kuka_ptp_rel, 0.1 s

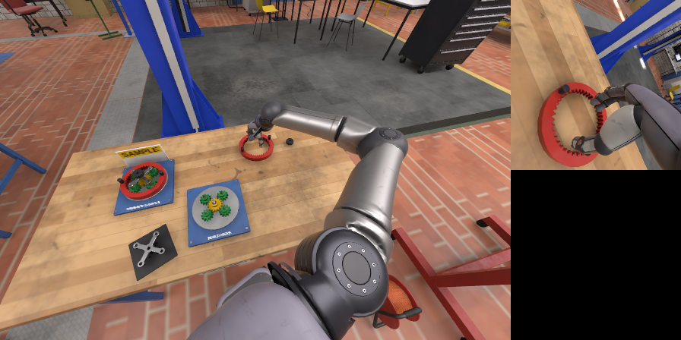R joints 100 76 73 98 -108 -54 30, 530 -341 81, -7 -6 -100, 100 -2 -7, 52, tips 12 7 104, 20 72 106, 5 72 105, -8 34 55. Torso joints 783. Base. Head -35 54. Camera 111 -45 587, 48 -34 -81, -57 -82 0

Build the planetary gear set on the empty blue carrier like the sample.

PTP_REL {A1 -0.21, A2 -0.16, A3 -0.17, A4 -0.43, A5 -0.16, A6 0.31, A7 0.39}
GRIP(52.7)
